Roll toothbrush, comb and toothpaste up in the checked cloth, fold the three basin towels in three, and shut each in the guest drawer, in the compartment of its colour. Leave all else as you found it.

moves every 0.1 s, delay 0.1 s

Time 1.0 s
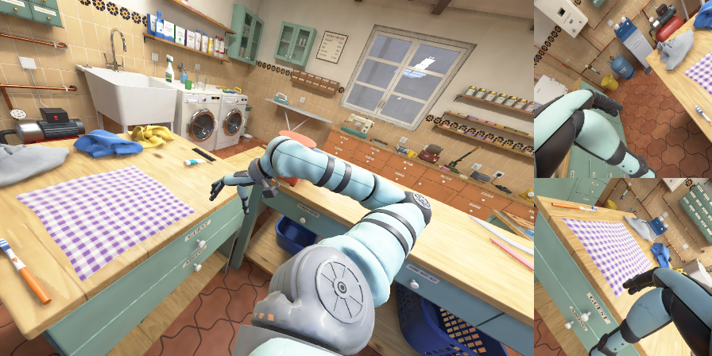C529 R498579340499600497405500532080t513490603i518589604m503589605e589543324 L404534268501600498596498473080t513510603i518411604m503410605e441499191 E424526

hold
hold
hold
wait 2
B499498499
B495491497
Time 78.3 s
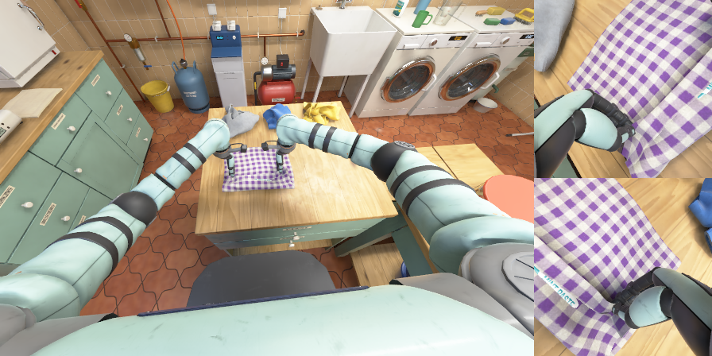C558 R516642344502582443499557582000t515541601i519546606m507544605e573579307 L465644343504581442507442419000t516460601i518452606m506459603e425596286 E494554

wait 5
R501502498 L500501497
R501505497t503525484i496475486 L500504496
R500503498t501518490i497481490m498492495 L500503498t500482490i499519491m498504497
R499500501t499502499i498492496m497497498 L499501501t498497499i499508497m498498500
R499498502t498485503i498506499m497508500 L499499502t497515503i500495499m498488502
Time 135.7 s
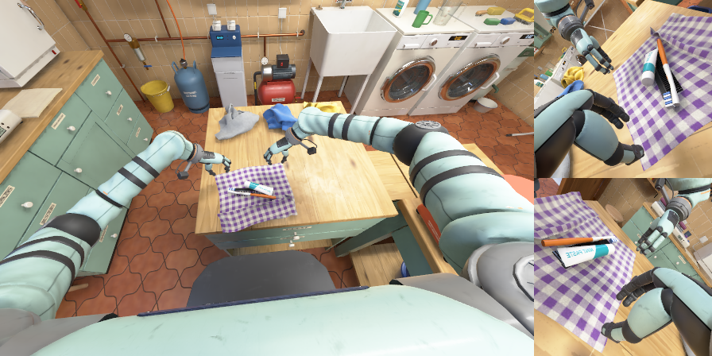C558 R514639355498600496400497491035t513515605i518563605m503564605e579568310 L457639346500600501406501466035t512485604i518436605m504437605e399594274 E494554

R500512501 L499512501
R500512499 L501512499
R500511498 L500510499
R500508498 L500507500
R500505499 L500505500
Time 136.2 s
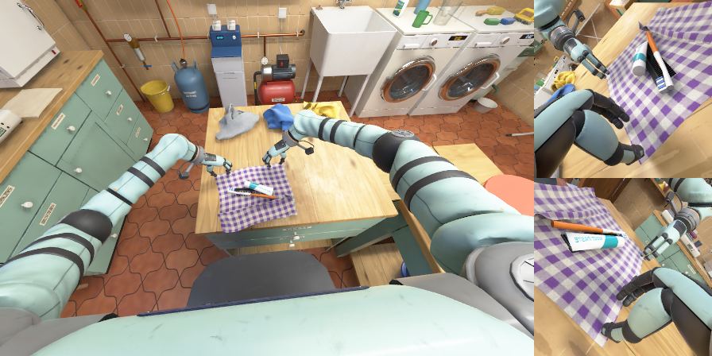C558 R514646357498600496401497483035t513515605i518563605m503564605e571574309 L457645348501600502404501473035t512485604i518436605m504437605e403596275 E494554

R499503499500499500500 L500504499
R500504499 L500504499
Rt499501500 Lt501500500
hold
Rt500502500 L500503500
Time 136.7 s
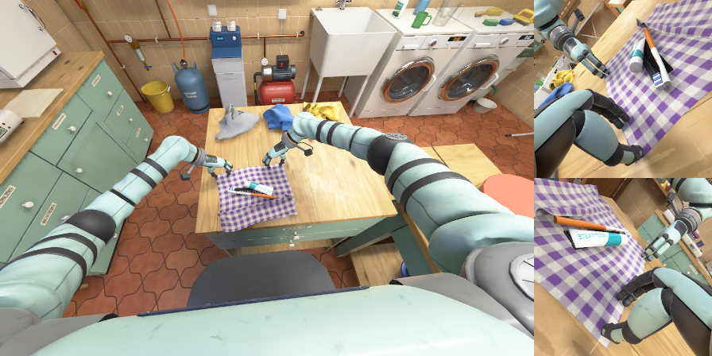C558 R513647358499600496402498483036t513514604i518563605m503564605e569576310 L457647350500600502404501473035t511484604i518436605m504437605e404596277 E494554

hold
Rm500499500
Rt499502500 Lt502500500
Rt500501500 Lt501500500
R499504499t500511498i500494499m500496499 L502503500t501493500i500505500m500502500
R498504499t501523494i500486497m500492498 Lt502480496i500513498m500506499
R497503498t503535488i499479494m500488497 L502502500t504467489i499521494m500510497
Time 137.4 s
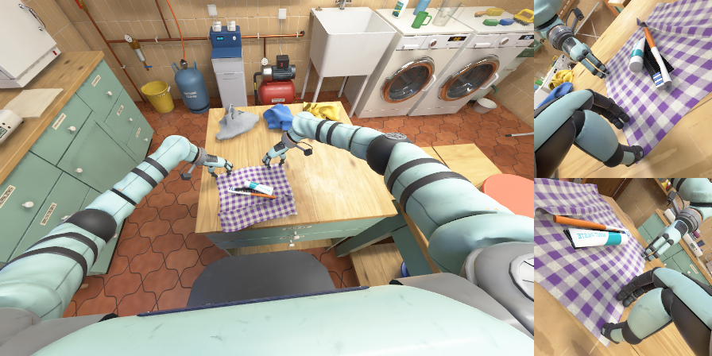C558 R513647358499600497402498483031t513517604i518560605m503562605e569576310 L457647350500600502404500472034t512485604i518438605m504438605e404596277 E494554

Rt504532487i499480493m500488497 L503502500t505464485i499522492m500513496
R499501498t503521490i499485494m500489497 L503501500t503476489i499517493m500512497
R500501498t502515493i500485495m500490498 L503499500m500509498
R499501498i500485494 L503499499i500514495m500506499
R498501498t502516491i500483493m501495499 L502500499t503483491i500517493m500506498
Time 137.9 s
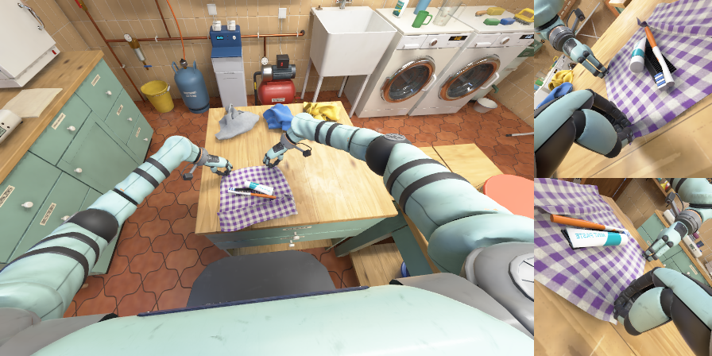C558 R512648357498600496402497483000t514540599i517549603m503547601e569576309 L459648350501600502404501472000t513461599i516451603m503451602e405597276 E494554

R498501498t502517492m501496500 L502500500t503483491
R498501498t503519490i501482493m500496500 L502500500t503481490i498518492m501507498
R497500499i502481492m500496499 L503500500
R497500499t504520488i502482492m500495498 L503500500t503480489i496518492m501508498
R498500498 L502500500m500508497
